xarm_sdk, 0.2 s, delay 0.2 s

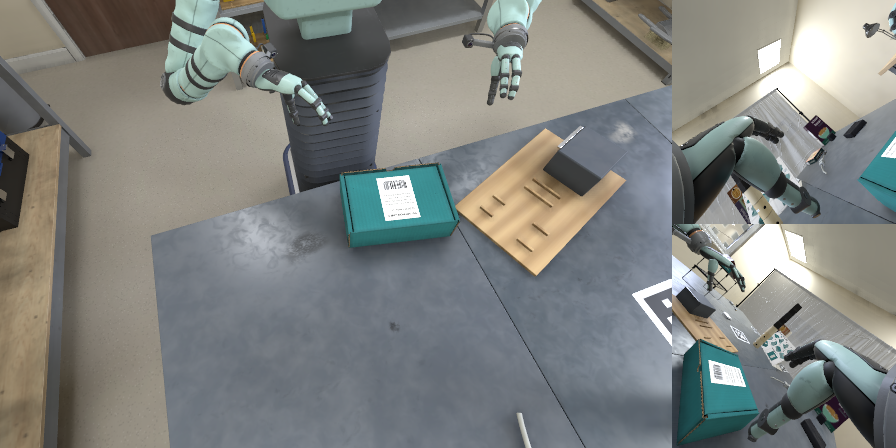R 427 -116 988, 42 36 -83, 63 54 56, 81, tips 13 -10 103, 18 89 104, 3 90 105. L 466 255 996, 70 -31 -65, -59 27 -76, 81, tips 13 11 103, 18 -89 104, 3 -90 105. Base. Camera 928 -170 1483, -47 9 -88, 22 97 -2
right.set_servo_cartesian([427.2, -115.7, 988.3, 146.2, 0.0, 130.6])
right.set_gripper_position(850)
right.move_thumb(12.6, -10.3, 103.3)
right.move_index(17.9, 89.4, 104.1)
right.move_middle(3.1, 89.6, 105.4)
left.set_servo_cartesian([466.3, 255.0, 996.3, -130.5, 0.2, -114.0])
left.set_gripper_position(850)
left.move_thumb(12.8, 10.6, 103.0)
left.move_index(17.5, -88.9, 104.2)
left.move_middle(3.5, -89.6, 105.5)
base.move(0.0, 0.0, 0.0)

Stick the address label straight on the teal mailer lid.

right.set_servo_cartesian([420.5, -132.8, 995.5, 145.5, -0.3, 129.2])
right.move_thumb(12.7, -10.6, 103.4)
right.move_index(18.0, 89.4, 104.1)
right.move_middle(3.9, 89.6, 105.9)
left.set_servo_cartesian([466.2, 255.6, 996.1, -130.5, 0.2, -114.0])
left.move_thumb(12.9, 9.9, 103.4)
left.move_index(17.4, -88.3, 104.3)
left.move_middle(3.4, -89.8, 105.4)
base.move(0.0, 0.1, 0.0)
